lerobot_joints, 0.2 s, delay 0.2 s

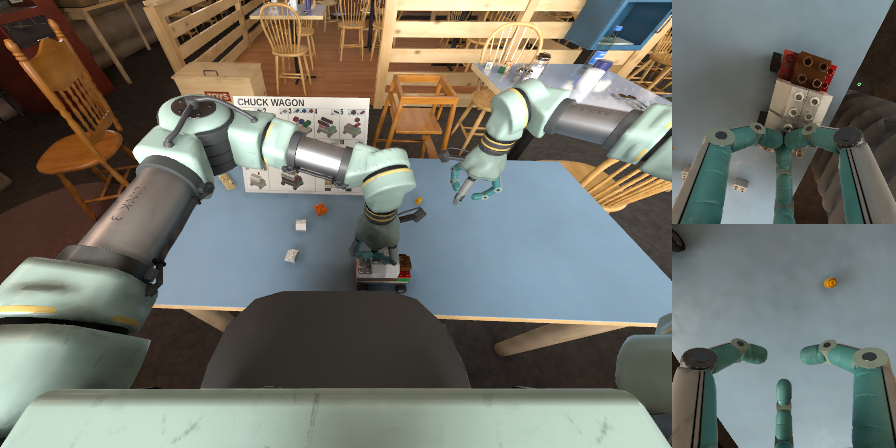R joints 102 51 -107 88 -112 98 -131, 535 -346 849, 0 0 -100, 73 -69 0, 40, tips 0 -28 133, 24 14 133, -25 14 133. L joints 95 1 -100 105 -115 91 -59, 371 -91 816, -2 -5 -100, -70 -71 5, 4, tips 0 10 131, 9 -5 131, -9 -5 132. Torso joints 253. Base. Head 0 52. Camera 99 -2 1282, 62 0 -79, 0 -100 0
{"right_j1.pos": 101.8, "right_j2.pos": 50.8, "right_j3.pos": -107.4, "right_j4.pos": 88.2, "right_j5.pos": -112.4, "right_j6.pos": 98.3, "right_j7.pos": -131.0, "right_grip.pos": 28, "right_thumb_x.pos": 0.0, "right_thumb_y.pos": -28.4, "right_thumb_z.pos": 133.3, "right_index_x.pos": 24.0, "right_index_y.pos": 13.9, "right_index_z.pos": 132.9, "right_middle_x.pos": -24.6, "right_middle_y.pos": 14.1, "right_middle_z.pos": 132.9, "left_j1.pos": 94.6, "left_j2.pos": 1.3, "left_j3.pos": -99.7, "left_j4.pos": 105.1, "left_j5.pos": -115.0, "left_j6.pos": 91.3, "left_j7.pos": -58.5, "left_grip.pos": 3, "left_thumb_x.pos": 0.0, "left_thumb_y.pos": 9.8, "left_thumb_z.pos": 131.2, "left_index_x.pos": 9.2, "left_index_y.pos": -5.2, "left_index_z.pos": 131.3, "left_middle_x.pos": -8.5, "left_middle_y.pos": -4.9, "left_middle_z.pos": 131.6, "t1.pos": 253.5, "forward.pos": 0.0, "left.pos": 0.0, "turn_left.pos": 0.0, "pan.pos": 0.0, "tilt.pos": 51.6}

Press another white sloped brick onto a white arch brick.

{"right_j1.pos": 101.9, "right_j2.pos": 50.8, "right_j3.pos": -107.4, "right_j4.pos": 88.3, "right_j5.pos": -112.5, "right_j6.pos": 98.3, "right_j7.pos": -130.9, "right_grip.pos": 28, "right_thumb_x.pos": 0.0, "right_thumb_y.pos": -27.9, "right_thumb_z.pos": 133.4, "right_index_x.pos": 24.2, "right_index_y.pos": 13.8, "right_index_z.pos": 132.8, "right_middle_x.pos": -23.9, "right_middle_y.pos": 13.8, "right_middle_z.pos": 133.2, "left_j1.pos": 94.6, "left_j2.pos": 1.3, "left_j3.pos": -99.8, "left_j4.pos": 105.2, "left_j5.pos": -114.9, "left_j6.pos": 91.3, "left_j7.pos": -58.5, "left_grip.pos": 0, "left_thumb_x.pos": 0.0, "left_thumb_y.pos": 0.9, "left_thumb_z.pos": 126.4, "left_index_x.pos": -2.8, "left_index_y.pos": 2.0, "left_index_z.pos": 122.6, "left_middle_x.pos": 2.6, "left_middle_y.pos": 2.1, "left_middle_z.pos": 123.1, "t1.pos": 253.3, "forward.pos": 0.1, "left.pos": 0.0, "turn_left.pos": 0.0, "pan.pos": 0.1, "tilt.pos": 51.6}
